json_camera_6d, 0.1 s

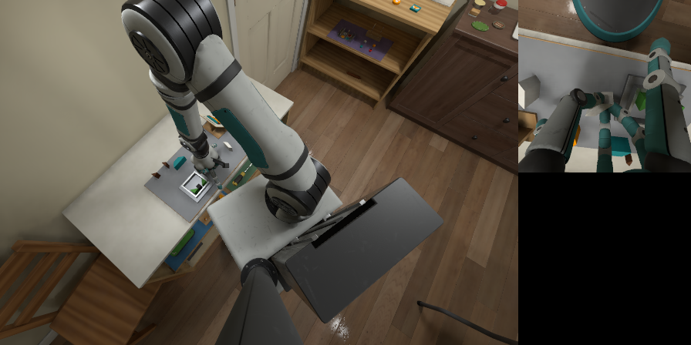R -213 -22 903, 0 36 93, -98 17 -7, 11, tips 0 -14 146, 98 -32 141, 7 11 146, -8 11 146, -101 -33 139. Camera 895, 0 -36 -93
{"arm": {"position": [-0.213, -0.022, 0.903], "rotation": [0.188, 0.916, -0.354, -0.982, 0.175, -0.068], "gripper": 0.011, "thumb": [0.000, -0.014, 0.146], "index": [0.098, -0.032, 0.141], "middle": [0.007, 0.011, 0.146], "ring": [-0.008, 0.011, 0.146], "little": [-0.101, -0.033, 0.139]}}

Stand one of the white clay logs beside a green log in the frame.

{"arm": {"position": [-0.225, -0.023, 0.867], "rotation": [-0.082, 0.926, -0.368, -0.997, -0.076, 0.030], "gripper": 0.000, "thumb": [0.000, -0.005, 0.141], "index": [0.100, -0.033, 0.139], "middle": [0.004, 0.005, 0.143], "ring": [-0.004, 0.004, 0.142], "little": [-0.098, -0.032, 0.141]}}
